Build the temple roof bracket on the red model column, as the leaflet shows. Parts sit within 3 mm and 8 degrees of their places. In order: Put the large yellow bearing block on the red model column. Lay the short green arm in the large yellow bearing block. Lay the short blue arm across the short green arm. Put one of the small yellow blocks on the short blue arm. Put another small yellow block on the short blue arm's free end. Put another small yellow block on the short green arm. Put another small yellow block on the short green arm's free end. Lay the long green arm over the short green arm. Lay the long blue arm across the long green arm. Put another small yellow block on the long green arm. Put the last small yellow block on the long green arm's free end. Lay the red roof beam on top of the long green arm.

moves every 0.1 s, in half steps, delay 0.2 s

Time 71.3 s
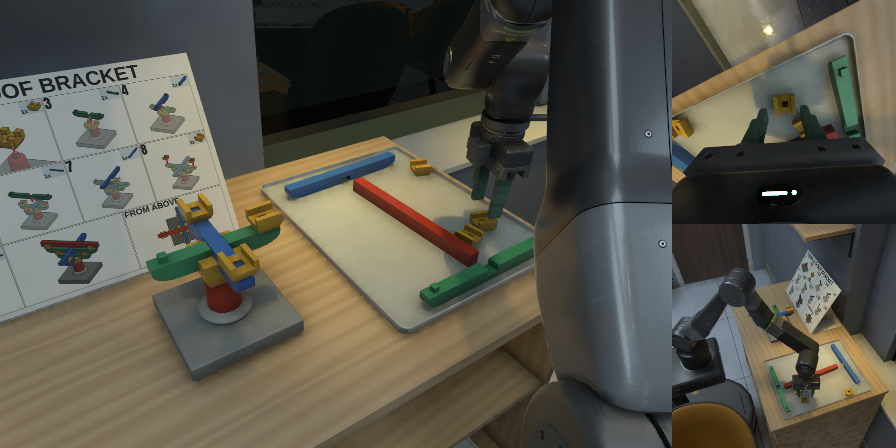C535 R561614424500600500525500403046e543491360

R500518498
R500508498
hold
hold
R500498498500500500477
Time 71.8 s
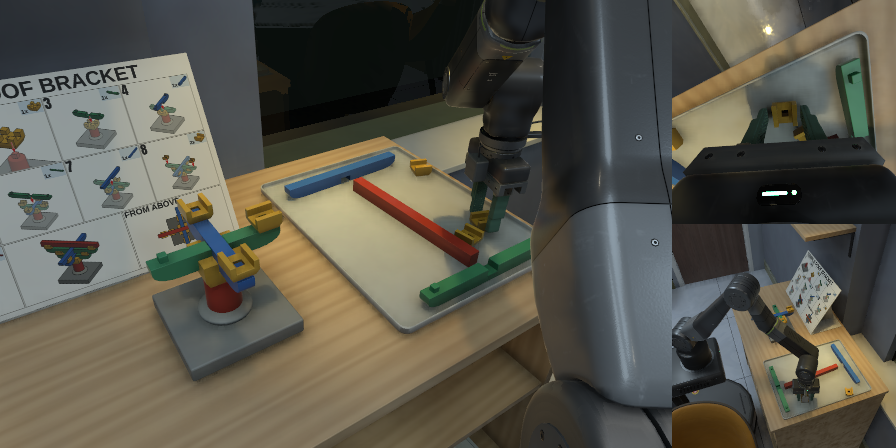C535 R561620424500600500525500403046e543494362

hold
hold
hold
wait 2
R499494496
R499490496
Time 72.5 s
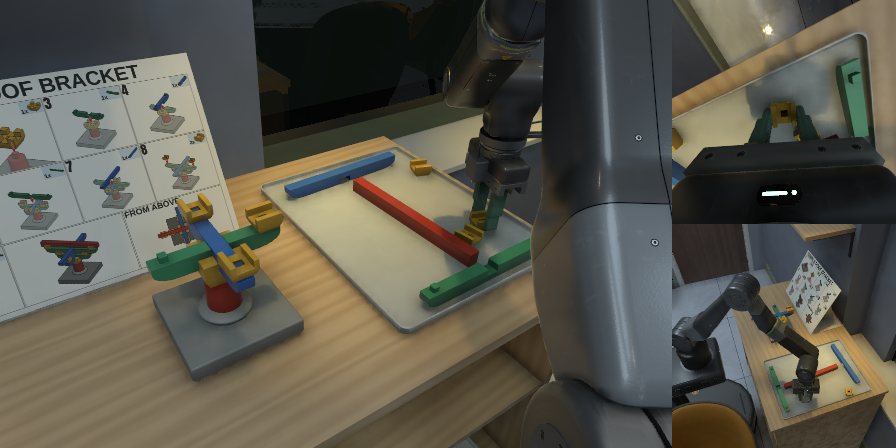C535 R561620424500600500525500403033e543494362

R500480498
R502466498
R501458496
R499456496
R500462498
